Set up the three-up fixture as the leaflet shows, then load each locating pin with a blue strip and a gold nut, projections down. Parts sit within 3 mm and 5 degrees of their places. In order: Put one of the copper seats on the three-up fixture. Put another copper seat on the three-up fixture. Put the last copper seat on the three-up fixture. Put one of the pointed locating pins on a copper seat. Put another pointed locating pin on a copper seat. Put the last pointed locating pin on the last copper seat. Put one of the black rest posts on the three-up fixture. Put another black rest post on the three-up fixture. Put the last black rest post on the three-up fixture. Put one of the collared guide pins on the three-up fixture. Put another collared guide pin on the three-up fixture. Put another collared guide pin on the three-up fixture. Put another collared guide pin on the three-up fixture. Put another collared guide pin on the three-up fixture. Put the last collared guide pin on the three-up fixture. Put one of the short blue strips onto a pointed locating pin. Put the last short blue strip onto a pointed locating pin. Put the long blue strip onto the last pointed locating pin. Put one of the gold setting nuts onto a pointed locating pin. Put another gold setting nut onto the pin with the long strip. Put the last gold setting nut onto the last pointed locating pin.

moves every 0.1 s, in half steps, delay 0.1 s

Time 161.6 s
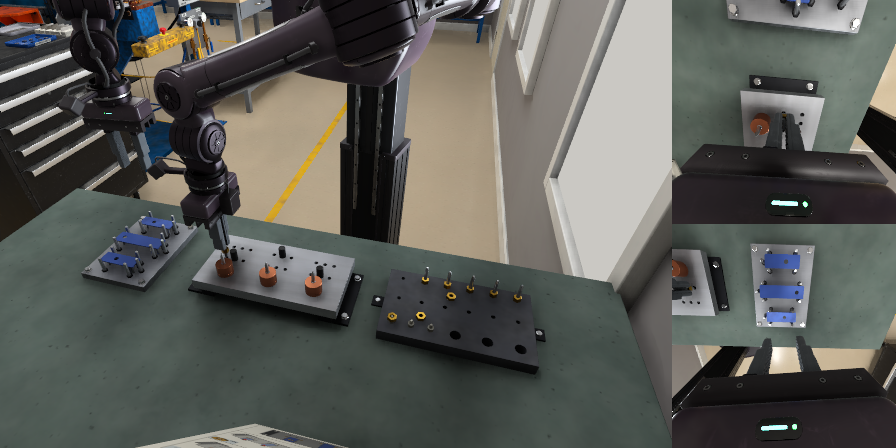C538 R401598424500600500401500515034e380504490 L445624395500600500526500597004e508522375

L504504500
L504506500
L503506501
L501504502
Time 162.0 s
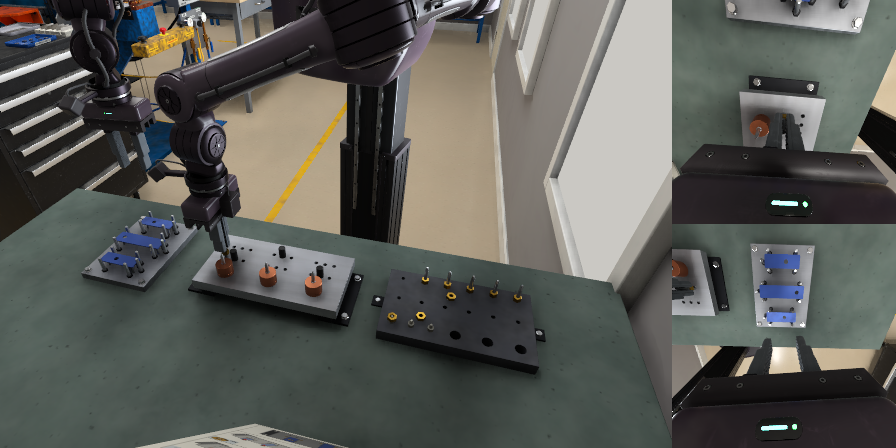C538 R401598424500600500401500515034e380504490 L445625395500600500526500597004e508522376

L501502502
hold
hold
hold
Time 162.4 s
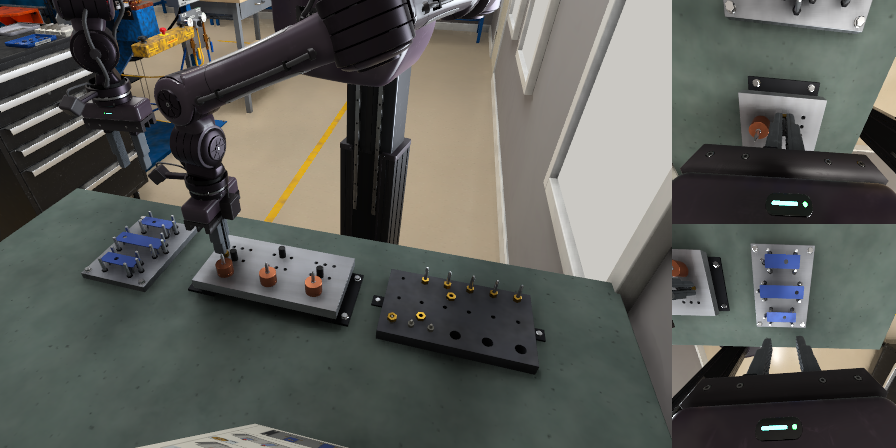C538 R401598424500600500401500515034e380504490 L445626395500600500526500596004e508523376

L503500501
hold
L503502501
L503506501
L503506501
L503506501
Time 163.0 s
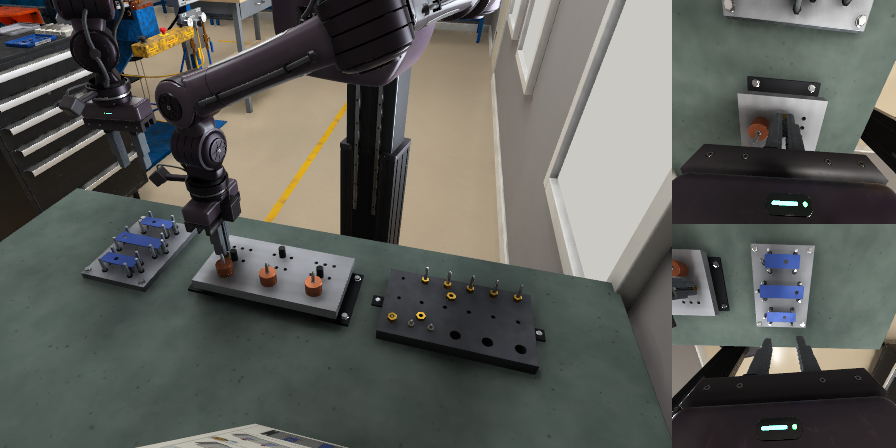C538 R401598424500600500401500515034e380504491 L445628395500600500526500596004e508524376

L503506501
L503508501
hold
hold
hold
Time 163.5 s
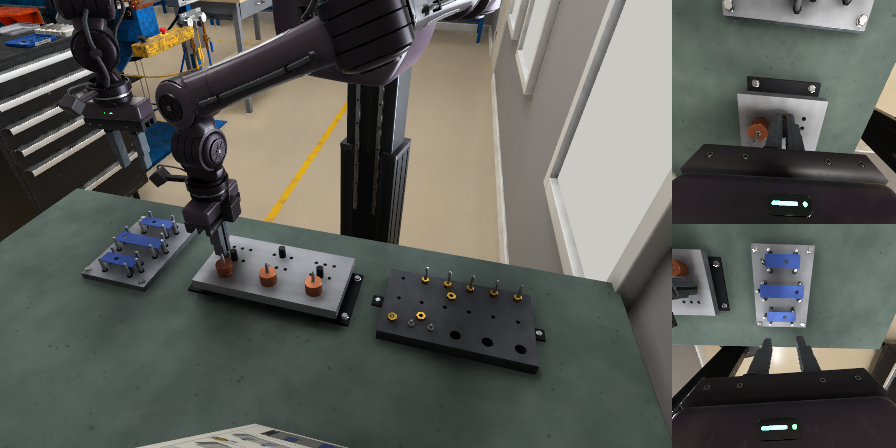C538 R401598425500600500401500515034e380504490 L445628395500600500526500596004e508524376

hold
L503506501
L503504501
L503500501e495496503
hold
L501498502
L501498502500500500515
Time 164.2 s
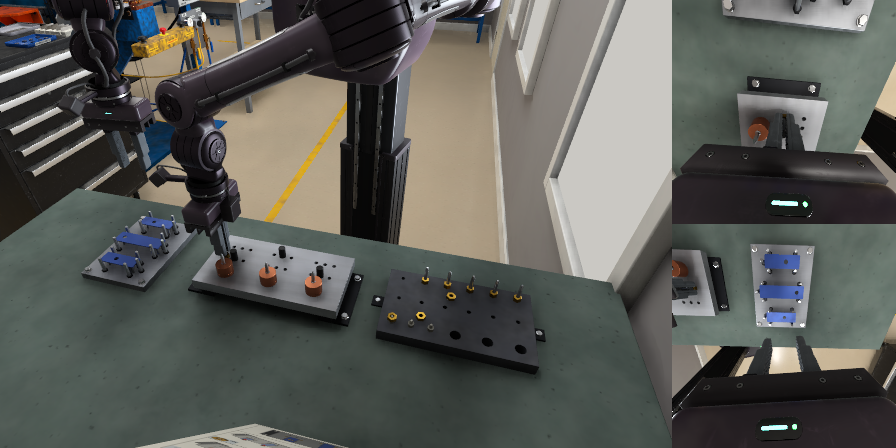C538 R401598424500600500401500515034e380503490 L445628395500600500526500596004e507523376

L501498502500500500511
hold
hold
hold
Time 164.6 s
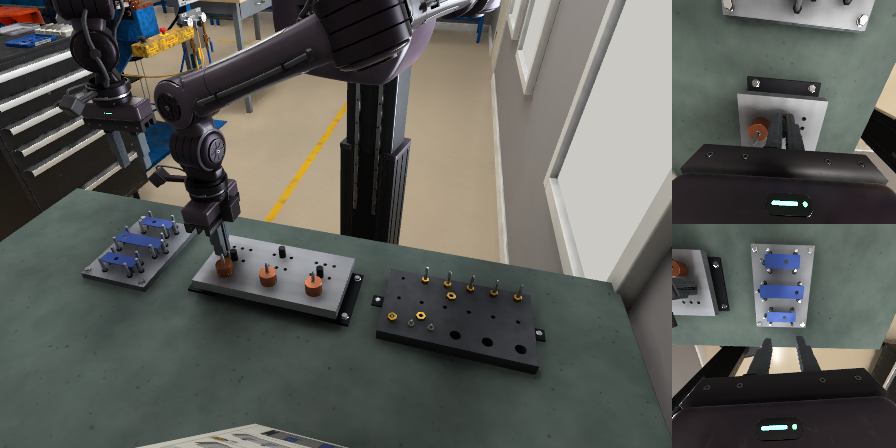C538 R401598424500600500401500515034e380503490 L445628395501600500526500597005e507523377

hold
hold
hold
hold
L504494500
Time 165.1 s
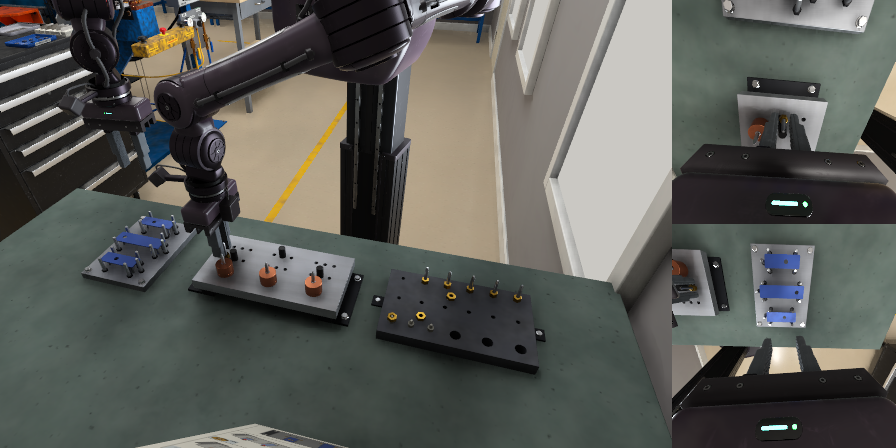C538 R401598424500600500401500515034e380503490 L445628395500600500526500597015e507523377

L503490501
L503484501
L505480502
L504476500
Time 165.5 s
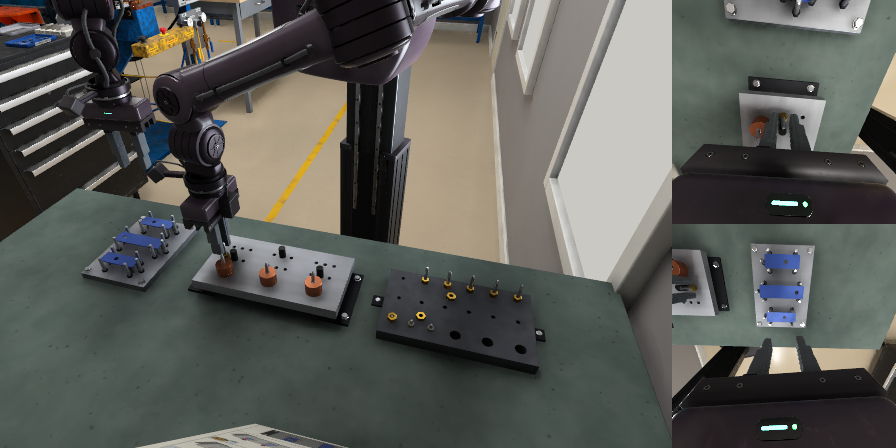C538 R401598424500600500401500515034e380503490 L445625395500600500526500596015e508522376

L503476501
L503474501
L504472500
L512472501
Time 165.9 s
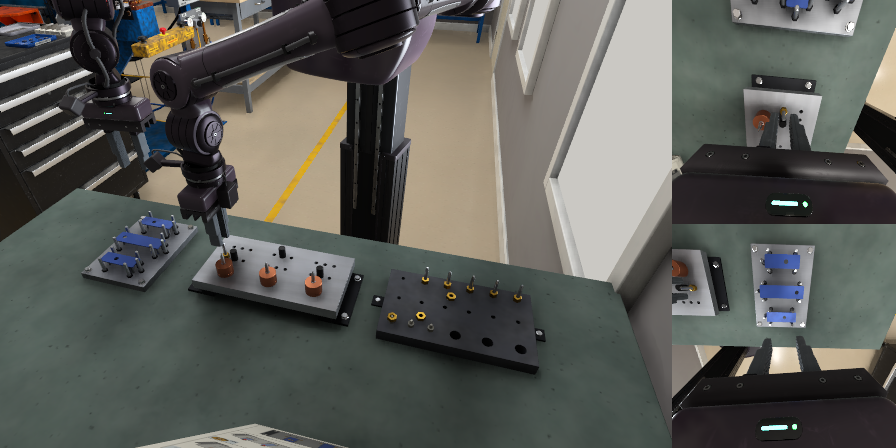C538 R401598424500600500401500515034e380503490 L445620395500600500526500597015e509519375

L519476502
L528482497
L536490495
L543496496e529490483
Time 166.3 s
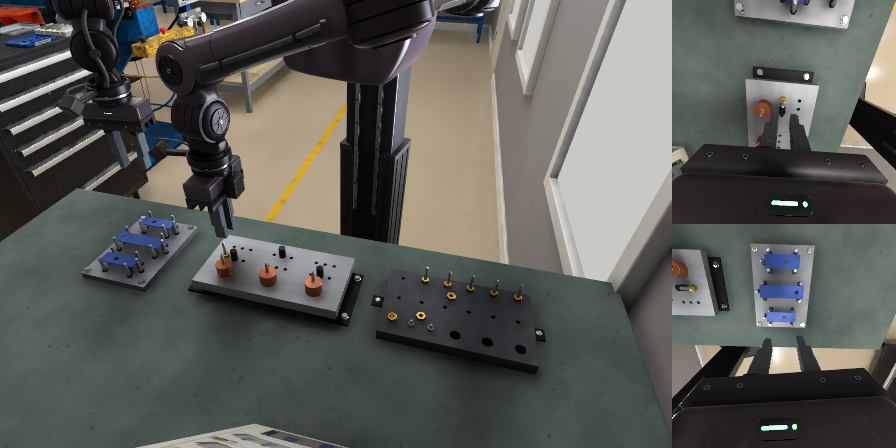C538 R401598425500600500401500515034e380503490 L449615395500600500526500597015e512516373

L550498497
L557500494
L565502492
L573500490
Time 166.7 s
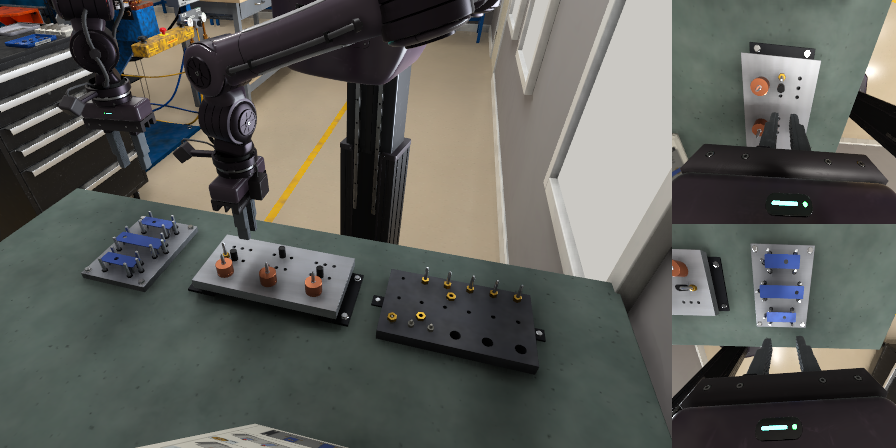C538 R401598425500600500401500515034e380503490 L460615393500600500526500597015e521515368

L581498488
L588498492e572490482
L589500495
L591500494
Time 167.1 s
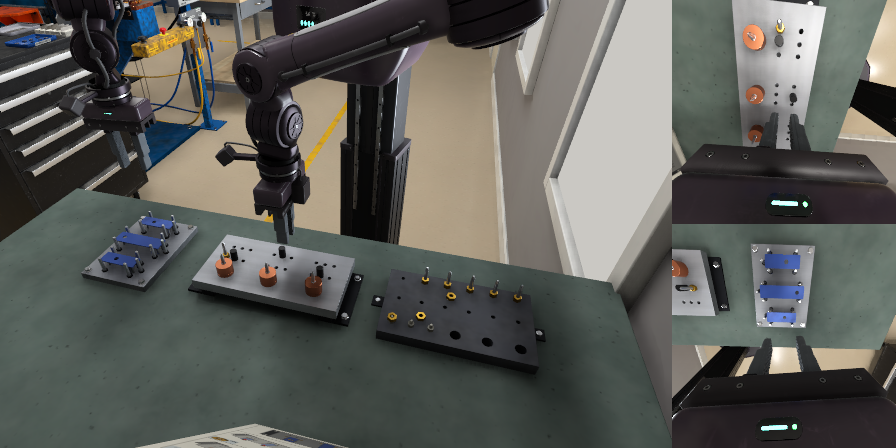C538 R401598424500600500401500515034e380504490 L479615391500600500526500596015e536513363

L592502492
L592502492e587494499
L589500491
L589498489
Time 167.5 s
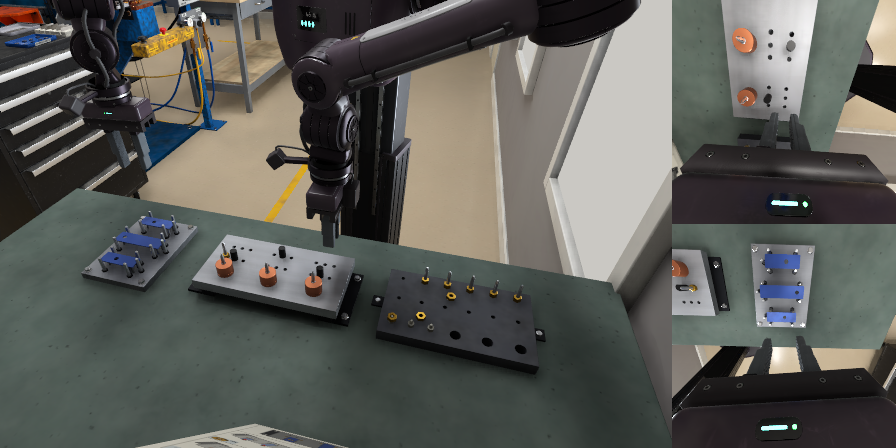C538 R401598424500600500401500515034e380504491 L498615389500600500526500597015e556512362

L590498488
L590498488e602498529
L587500490
L577500493e596522544
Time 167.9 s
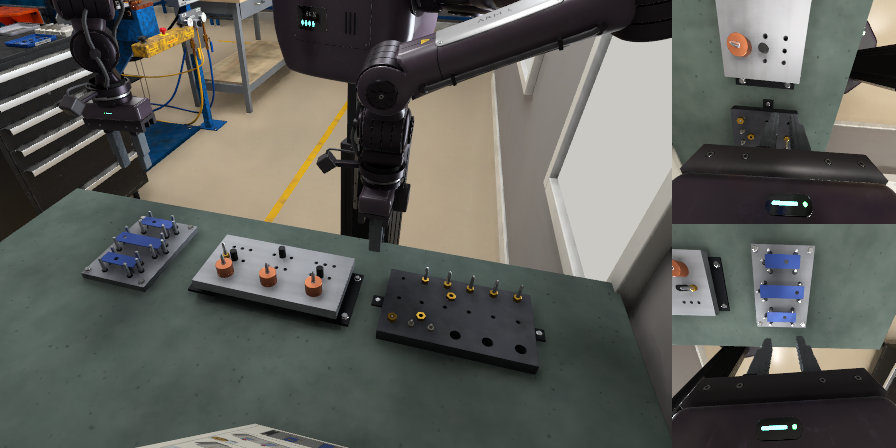C538 R401598424500600500401500515034e380504491 L518615386500600500526500597015e578512366

L569500494
L563500495
L554502495
L543510496
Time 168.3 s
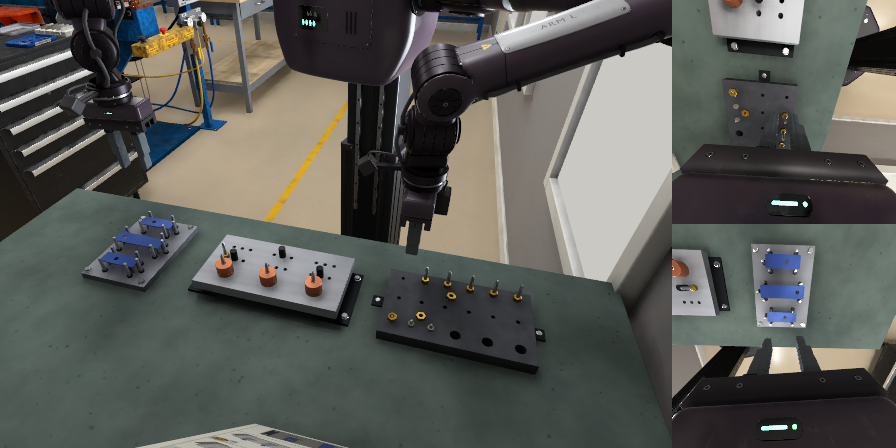C538 R401598424500600500401500515034e380503490 L533615384500600500526500596015e598516377

L532518497e530518528
L522526500
L516532501
L509532500e500514500
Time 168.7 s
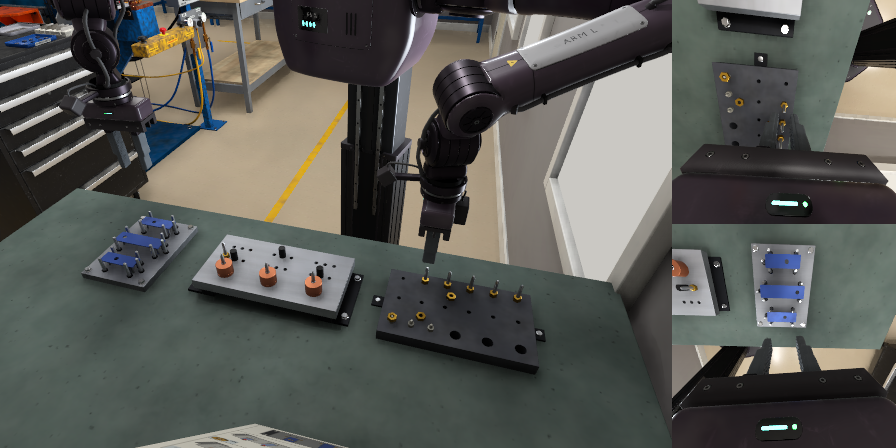C538 R401598424500600500401500515034e380504490 L539620383500600500526500597015e606520384

L503528501
L502526504
L501524502
L501522502
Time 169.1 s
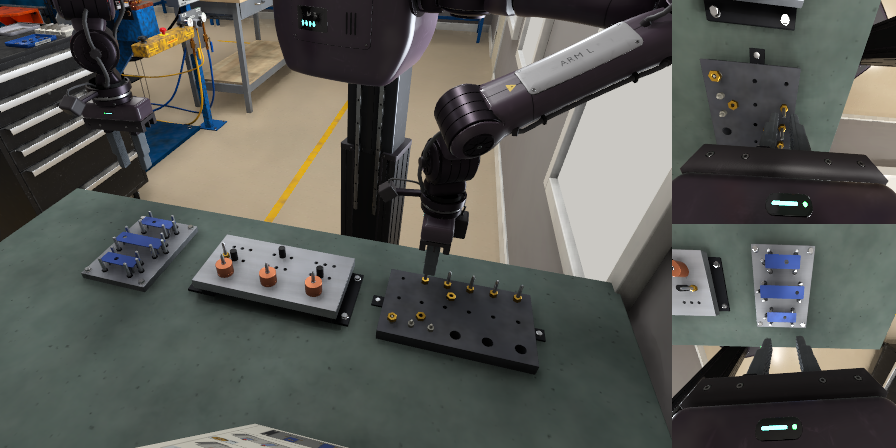C538 R401598424500600500401500515034e380504490 L540627383500600500526500597015e606522383

L501520502
L500516500
L498510501
L501504502
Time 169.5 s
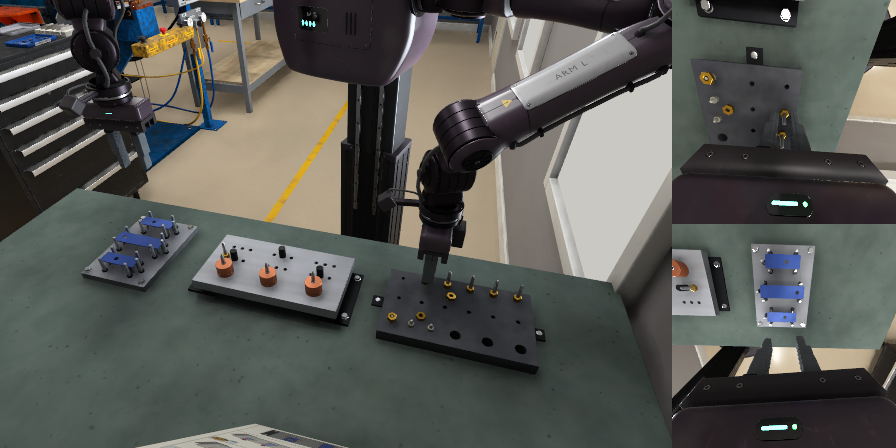C538 R401598424500600500401500515034e380504490 L540631383500600500526500597015e604524382

hold
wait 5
L501500502
L499500503
L499502503
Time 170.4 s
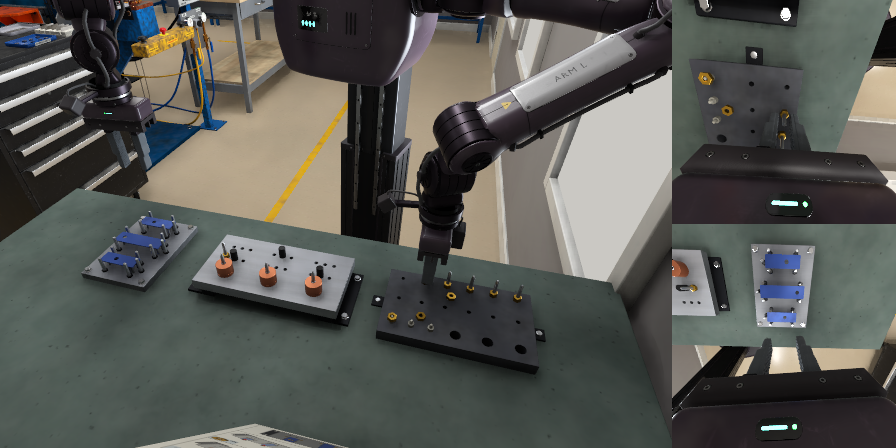C538 R401598424500600500401500515034e380504490 L540632383500600500526500597015e604524382

hold
hold
L501500502500500500484
hold
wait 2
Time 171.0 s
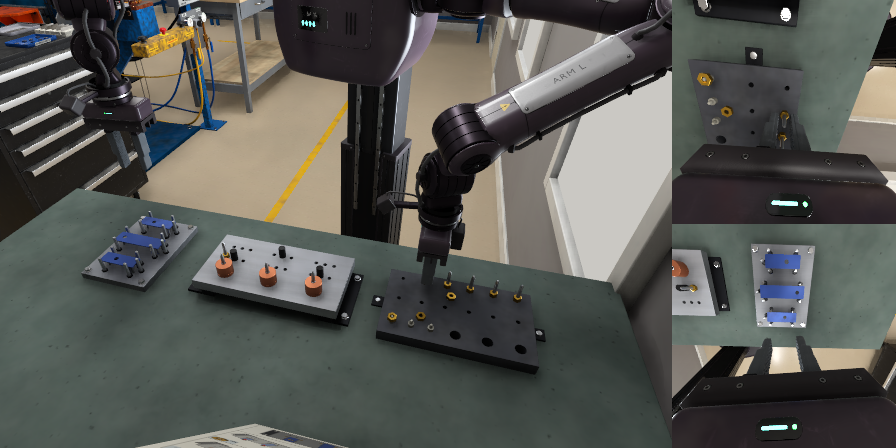C538 R401598424500600500401500515034e380504490 L540632383500600500526500597015e603524381

hold
hold
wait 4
L501494502
L501490502
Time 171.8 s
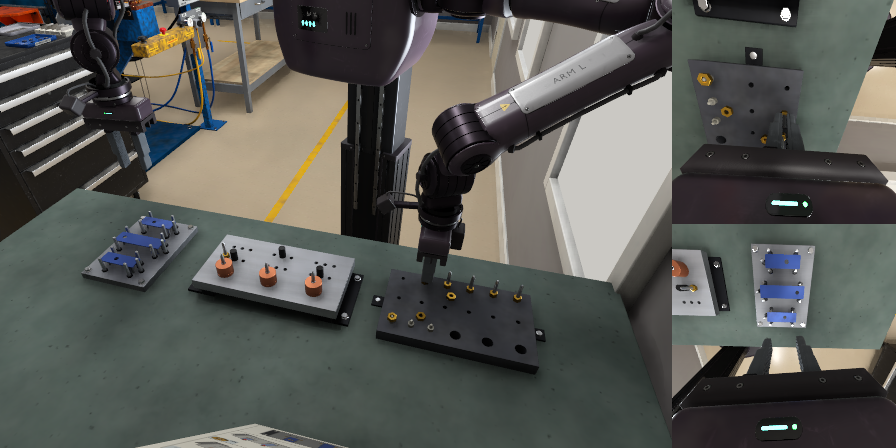C538 R401598424500600500401500515034e380504490 L540632383500600500526500597004e603524381

L500486500
L500482500
L501480502
L501476502
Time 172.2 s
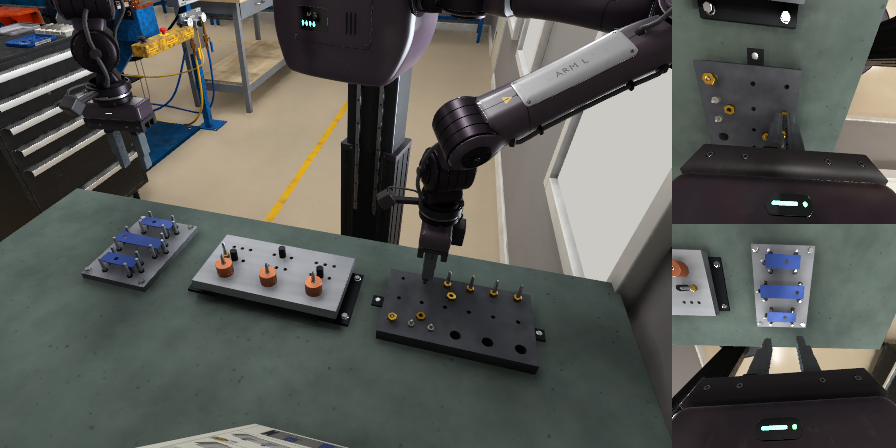C538 R401598424500600500401500515034e380504490 L540629383500600500526500597004e604523382

L501470502
L499464503
L493462504
L484462504
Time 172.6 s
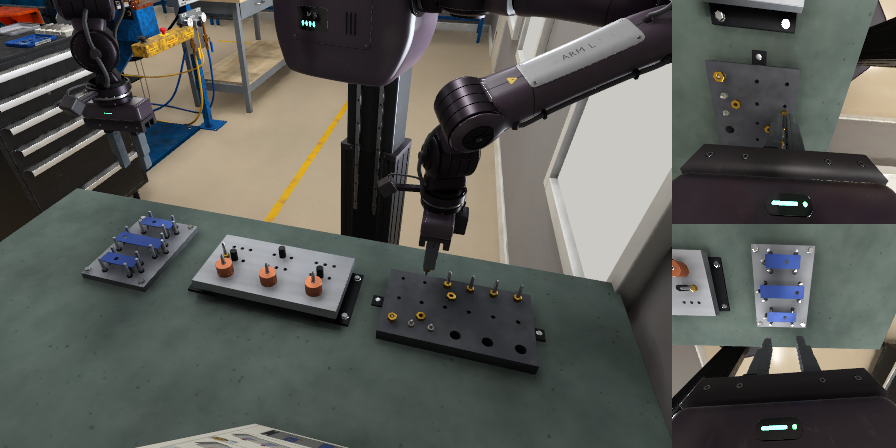C538 R401598424500600500401500515034e380504490 L540623383500600500526500597004e606522384

L476468505
L469474505
L460484505
L450492507
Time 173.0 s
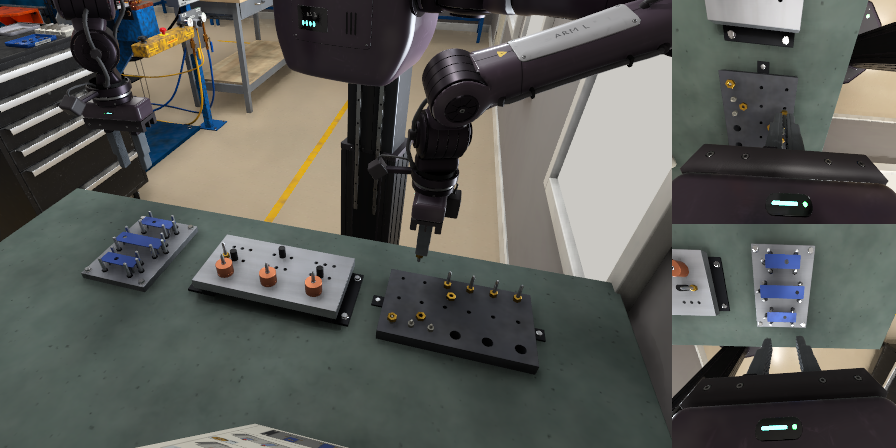C538 R401598424500600500401500515034e380504490 L534616384500600500526500597004e603520381

L442496509
L434498511
L428498512
L420498511
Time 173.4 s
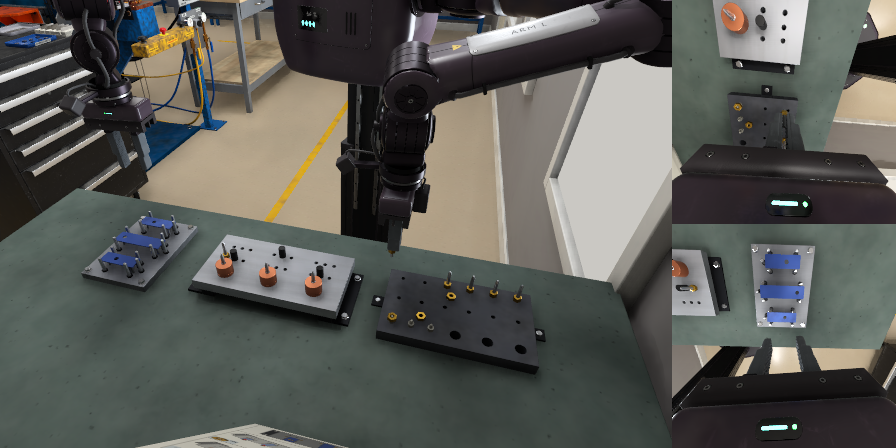C538 R401598424500600500401500515034e380504490 L522615385501600500526500597004e588520370

L416498511
Re500500496 L416498511e399486472
L415496509e399474481
Re500500496 L412496508
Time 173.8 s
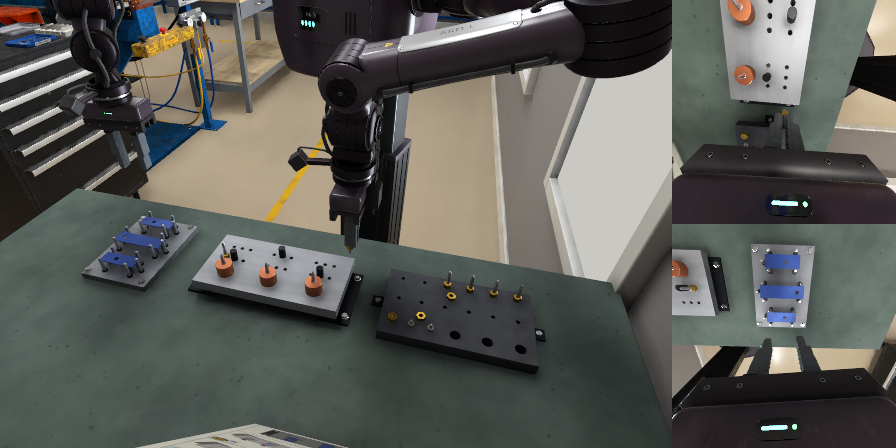C538 R401598424500600500401500515034e380504490 L503615388501600500526500597004e566519362

L411498509
L411500509
L418504510
L422500510
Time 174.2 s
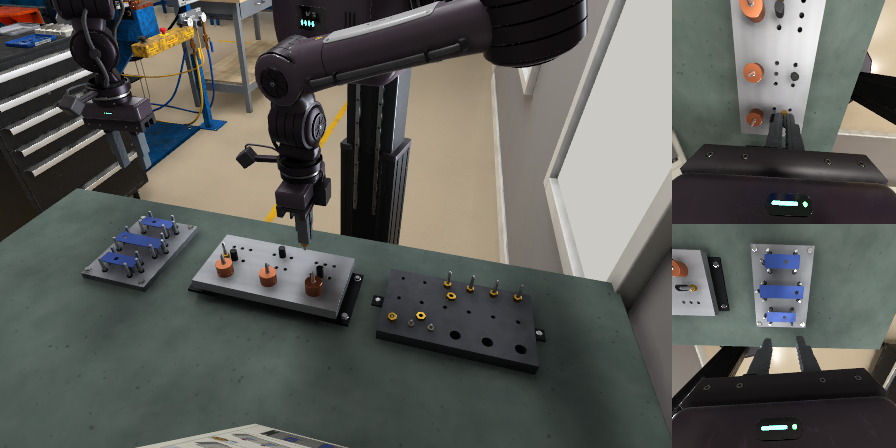C538 R401598425500600500401500515034e380504491 L482615390501600500526500597004e544518362

L434500511
L440500510
L447500506
L455502505
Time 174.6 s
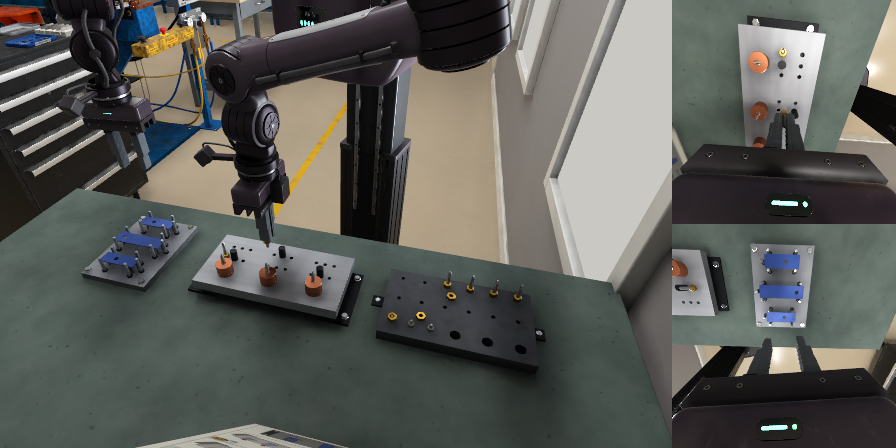C538 R401598425500600500401500515034e380504491 L466615392501600500526500597004e529520365

L464506505
L470512504e469504513
Re499500494 L481520503
L489524501e482514509
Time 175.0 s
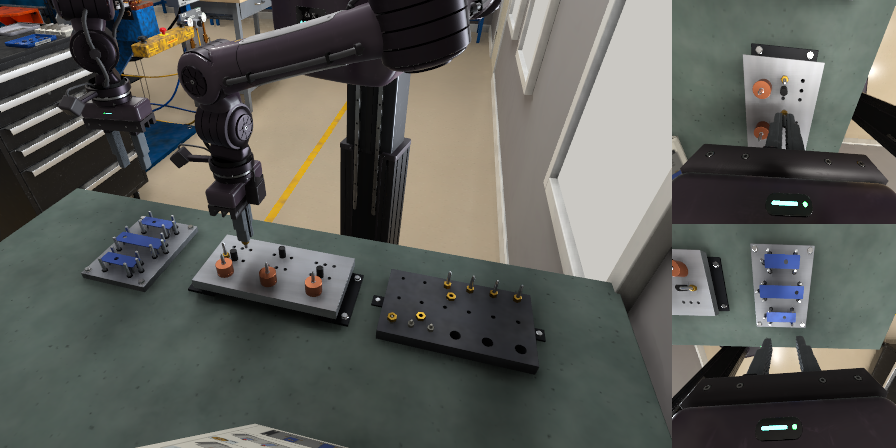C538 R401598424500600500401500515034e380504491 L457617393501600500526500597004e520521368

L494524501499500503500
L501524502
L503514501
L504510500
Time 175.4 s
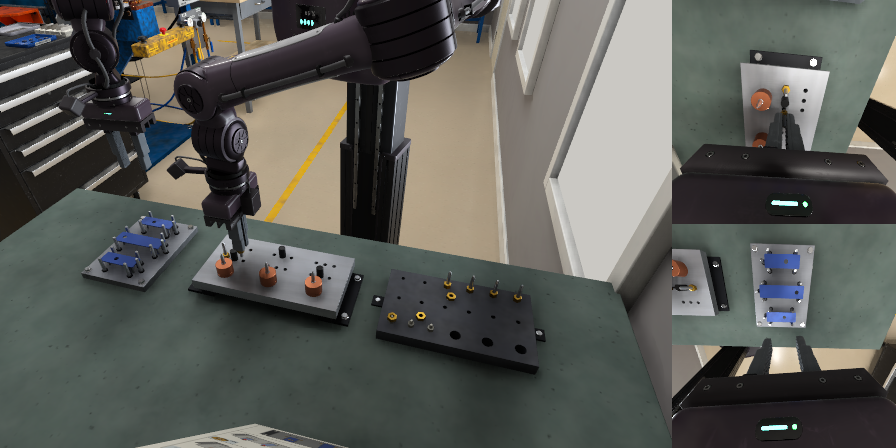C538 R401598424500600500401500515034e380504490 L455623393500600500526500597004e518524370

hold
L503500501
hold
hold
hold
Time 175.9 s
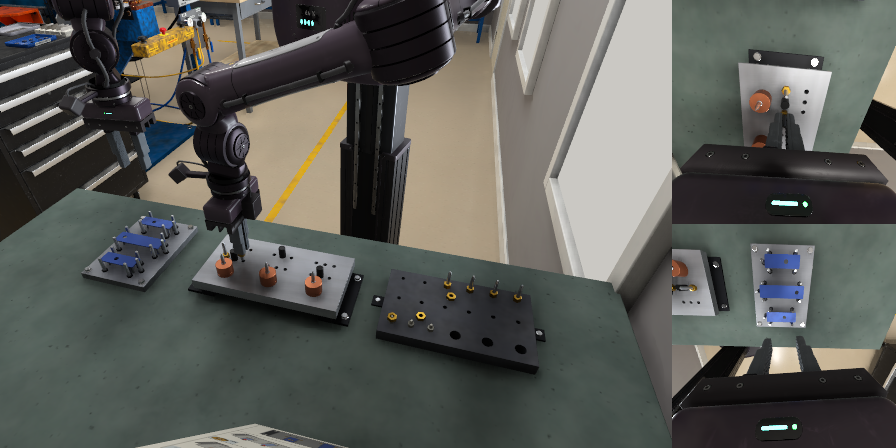C538 R401598424500600500401500515034e380504491 L455624393500600500526500597004e518525370

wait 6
L504498500
L504500500
L504502500
L504504500
L503506501
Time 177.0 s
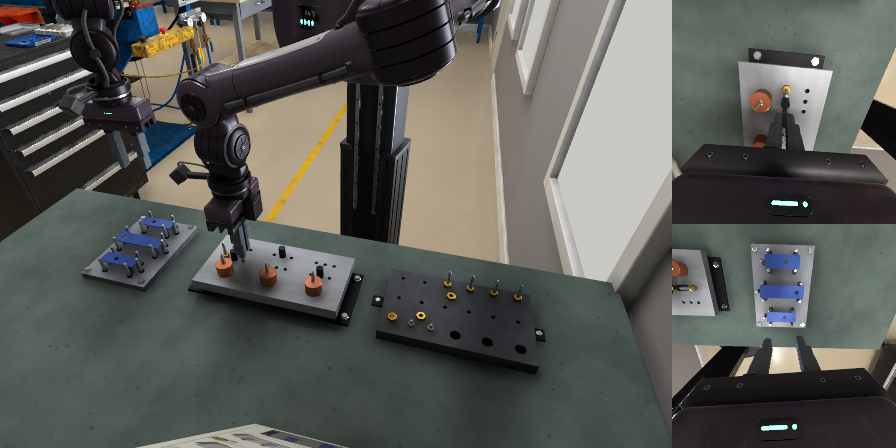C538 R401598424500600500401500515034e380504491 L455625392500600500526501597004e518525370

L503508501
hold
L504502498
hold
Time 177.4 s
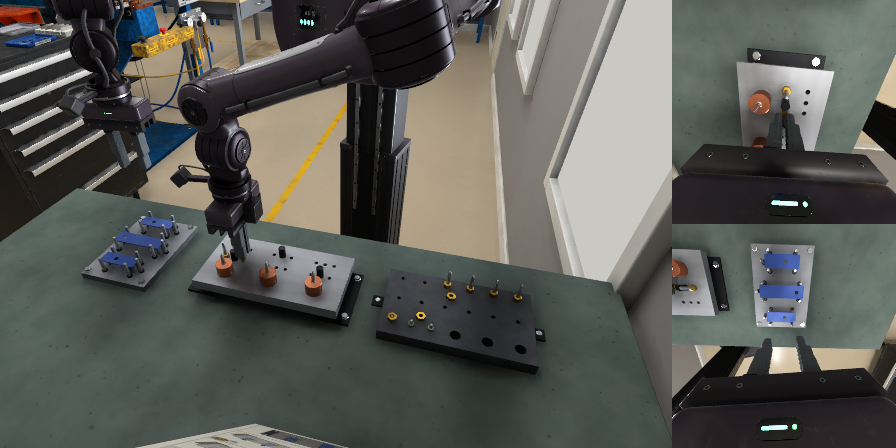C538 R401598425500600500401500515034e380504491 L455626393500600500526500596004e518526370

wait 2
L503500501
L503502501
L503504501
L503506501
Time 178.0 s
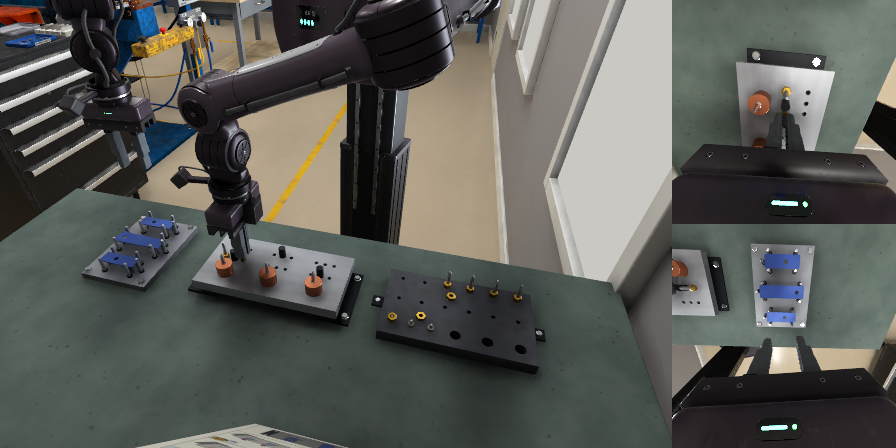C538 R401598424500600500401500515034e380504490 L455627393500600500526500597004e518526370

L503506501
L503506501
L503504501
L503506501
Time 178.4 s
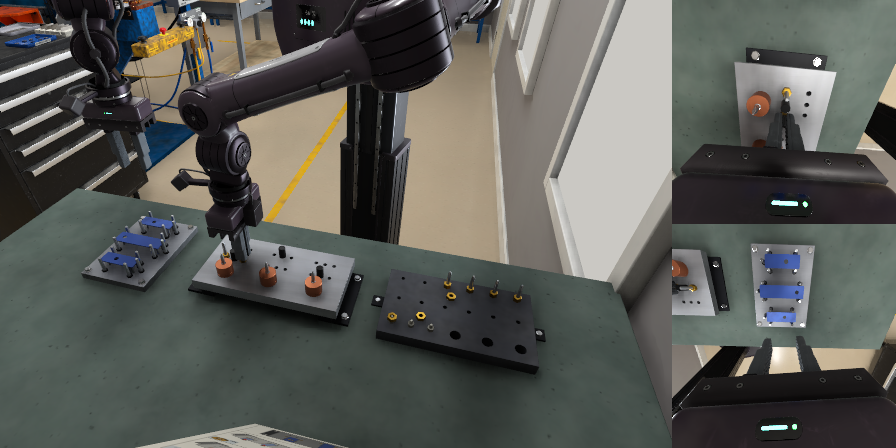C538 R401598425500600500401500515034e380504490 L455628393500600500526500596004e518527370

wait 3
L503504501
L503502501
L503500501
L504496500
hold
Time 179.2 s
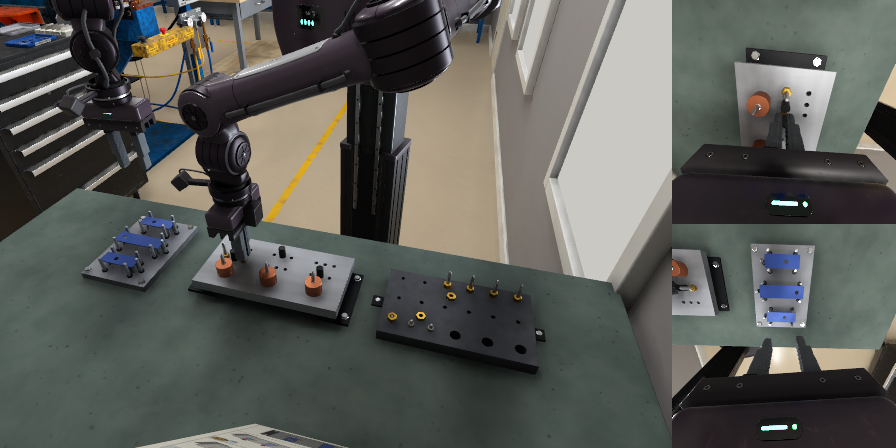C538 R401598424500600500401500515034e380504490 L455628393500600500526500596004e518527370

L503498501500500500514
L503498501500500500511
hold
hold
hold
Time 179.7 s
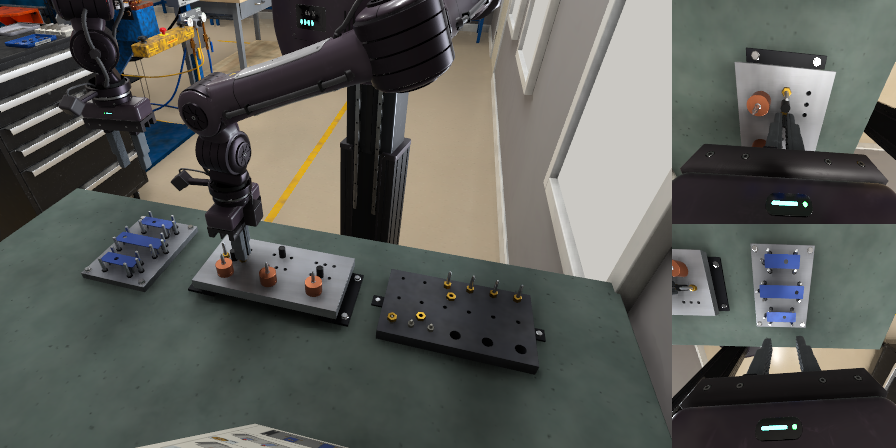C538 R401598424500600500401500515034e380504491 L455628393500600500526500596004e518527370

hold
hold
hold
L503494501
L503490501
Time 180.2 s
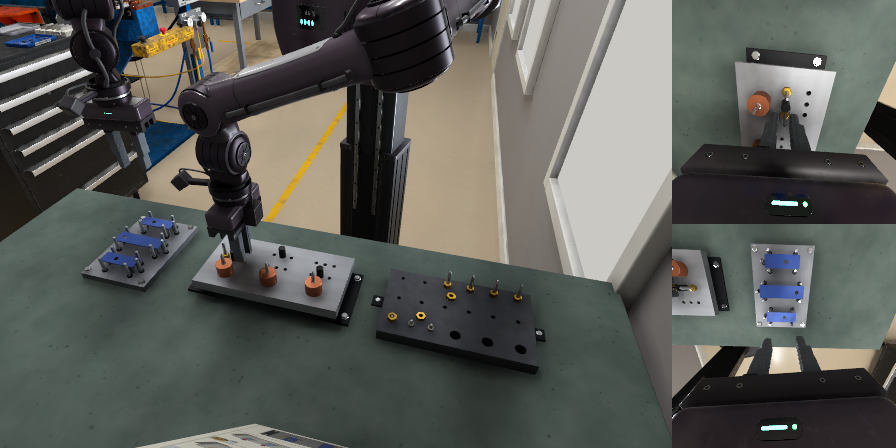C538 R401598424500600500401500515034e380504491 L455627393500600500526500596015e518527370

L503484501
L504480503
L504480503
L503480501
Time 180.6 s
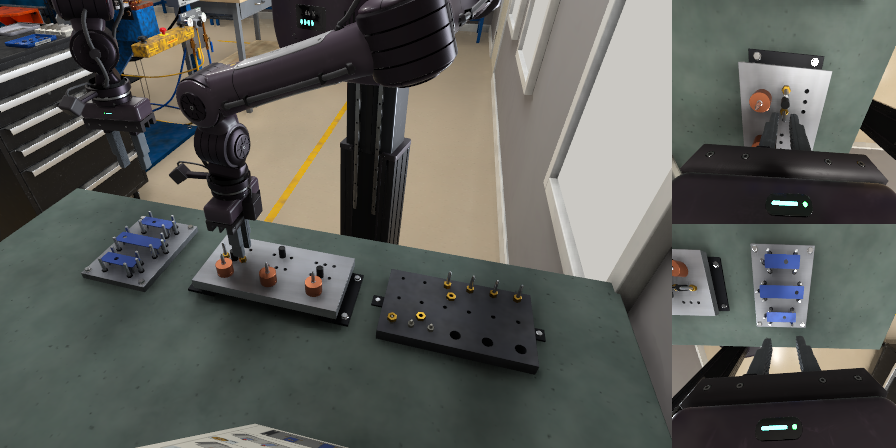C538 R401598424500600500401500515034e380504491 L455624393500600500526500597015e519525370

L504476498
L504474498
L509472500e503480496
L518474500e505468497
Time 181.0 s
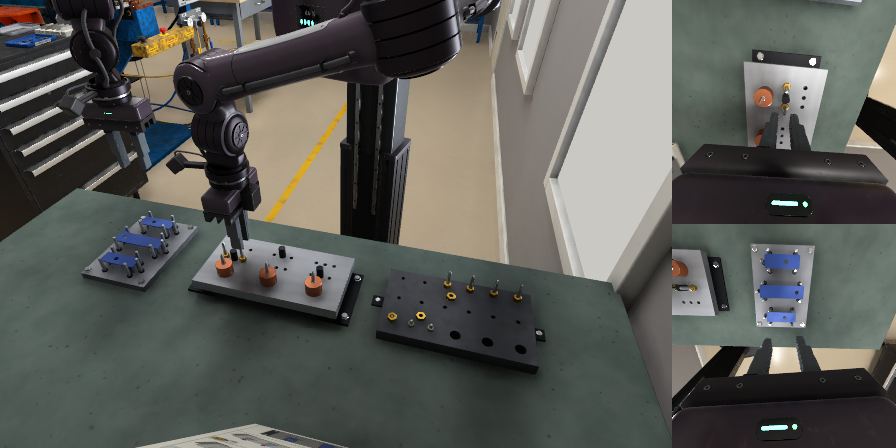C538 R401598424500600500401500515034e380504491 L455619392500600500526500596015e520523369

Re501494493 L526480498e511466495
L534488496
L543496496
L549494495
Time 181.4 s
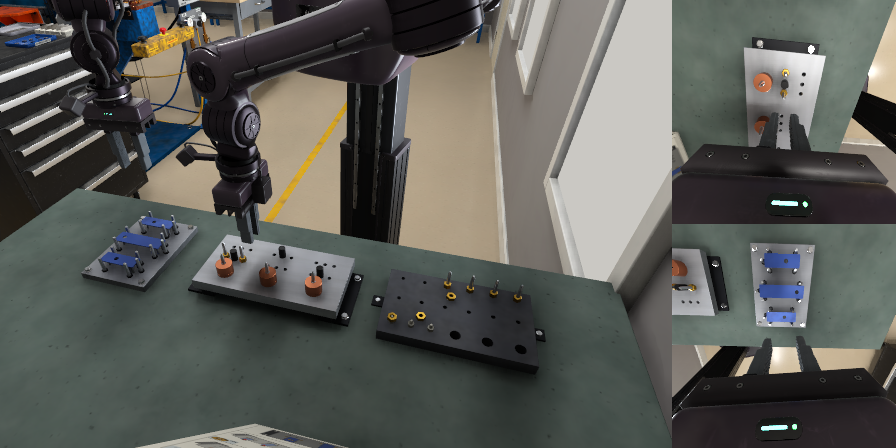C538 R401598425500600500401500515034e380504490 L461615392500600500526500596015e523517367

L558500495
L562500494e547492487
L569498494
L578498494
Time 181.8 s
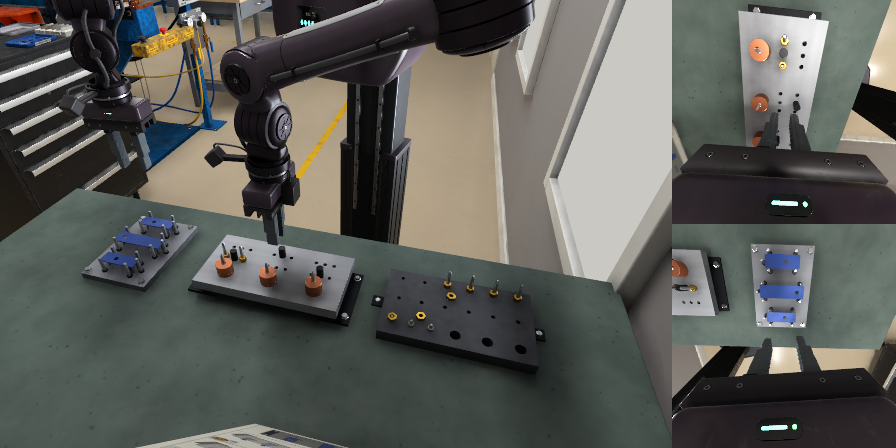C538 R401598424500600500401500515034e380504491 L474615390500600500526500596015e534515364

L586498493
L592500492
L592500492e583492501
L589500491
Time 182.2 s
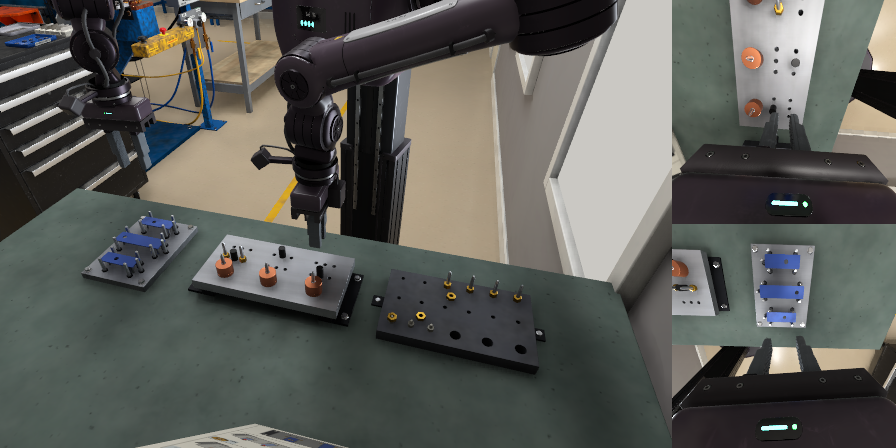C538 R401598424500600500401500515034e380504491 L493615388500600500526500597015e552514361

L589500489e597506514
L590500488
L591498490
L589500491
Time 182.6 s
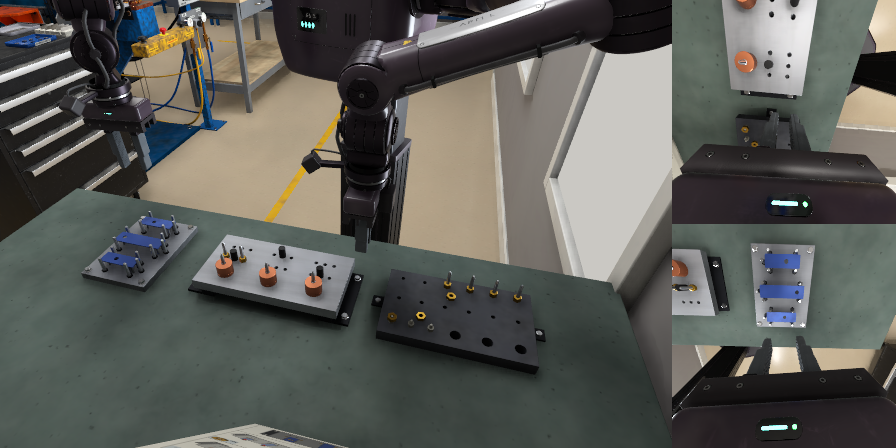C538 R401598424500600500401500515034e380504491 L512615385499600500526500596015e574515365

L586502493
L580500494
L573498494
L566498494
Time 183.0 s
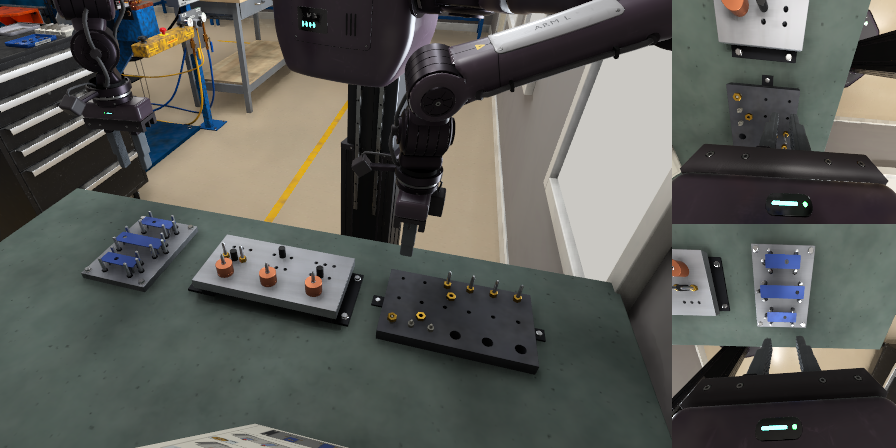C538 R401598424500600500401500515034e380504491 L531615383499600500526500596015e596517376

L557500494
L550504493
L540510495
L533518499
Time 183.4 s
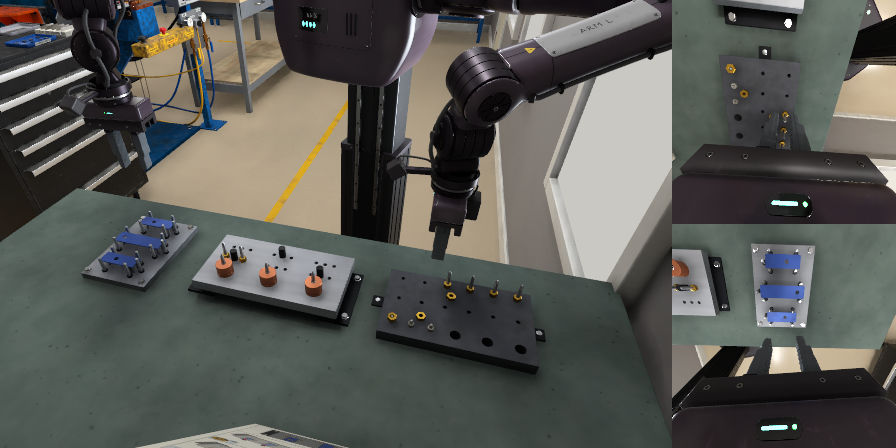C538 R401598424500600500401500515034e380504491 L543616381499600500526500596015e611520389

L527528500
L518532500
L509530500
L505528502
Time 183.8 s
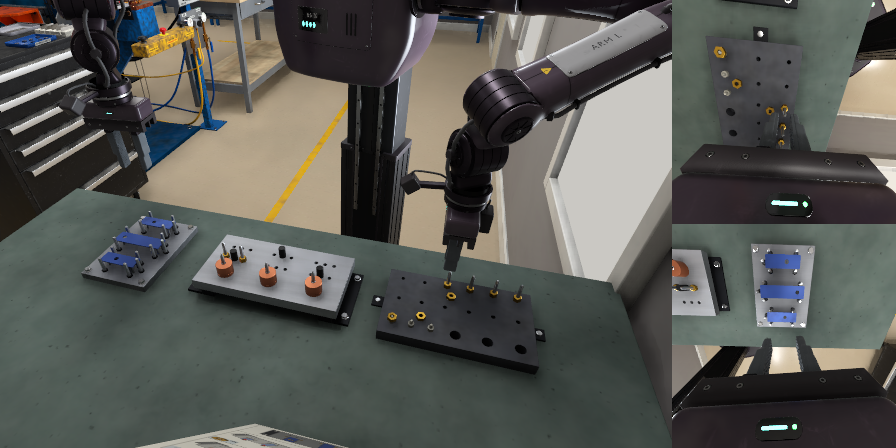C538 R401598424500600500401500515034e380504490 L548622381500600500526500596015e614522394

L503526501
L502524504
L501522502
L499520503
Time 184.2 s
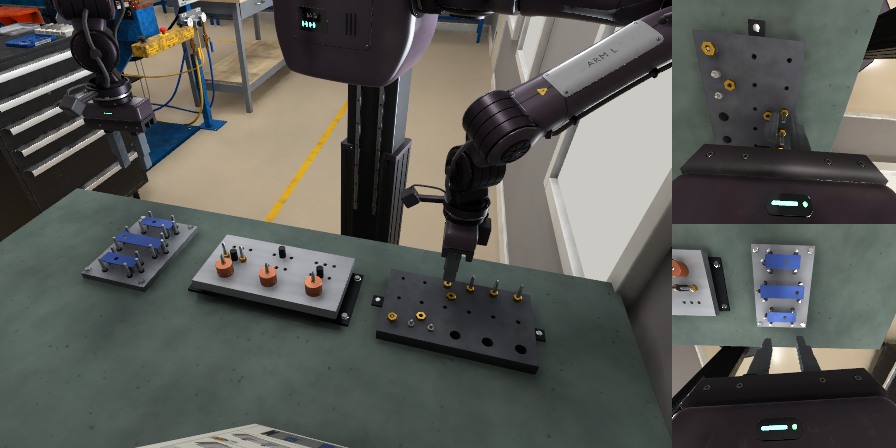C538 R401598424500600500401500515034e380504490 L549628381500600500526500596015e613523392

L499514503
L501510502
hold
L499500503
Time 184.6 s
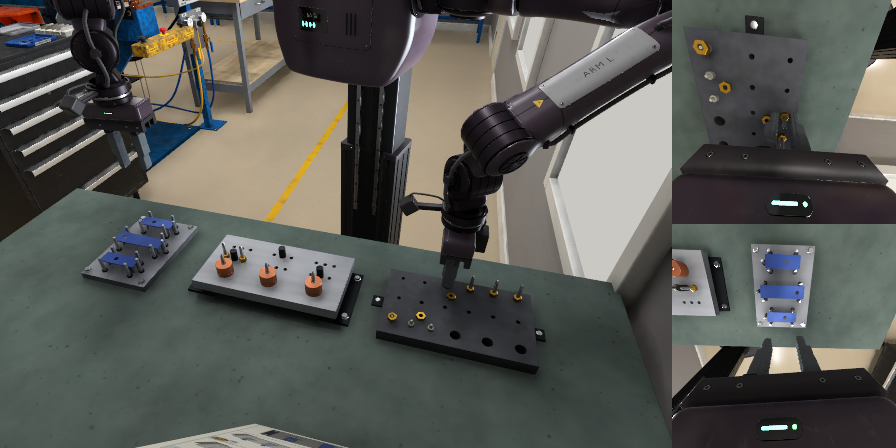C538 R401598424500600500401500515034e380504491 L548632381500600500526500596015e611523390

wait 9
L499500503
L500502504
hold
L502502504
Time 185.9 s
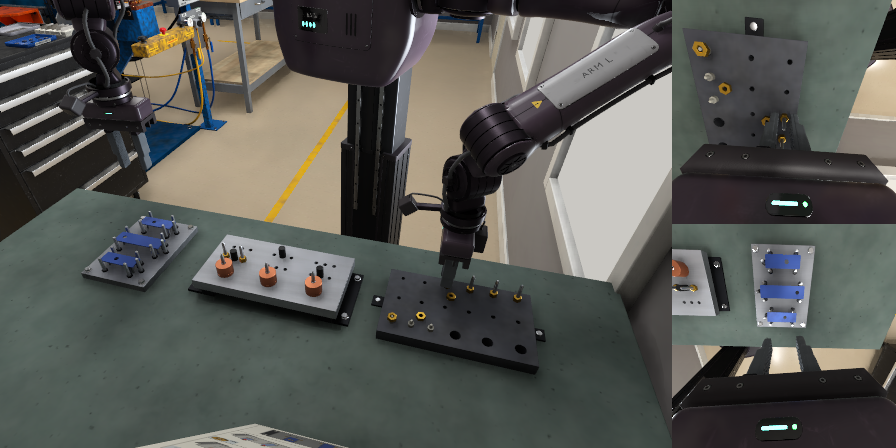C538 R401598424500600500401500515034e380504491 L548632381500600500526500597015e611523390

L501502502500500500484
hold
hold
hold
